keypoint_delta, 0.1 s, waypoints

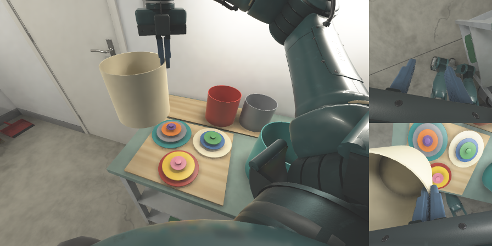R -53 154 420, 0 100 0, 99 0 15, 3. L -444 245 80, 0 100 0, 82 0 57, 50. Base. Head -35 42. Camera 528, 0 67 74, 100 0 0

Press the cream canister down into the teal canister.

R501499501504499500495500499 L501499500500501500500501500 B467478444 E503499
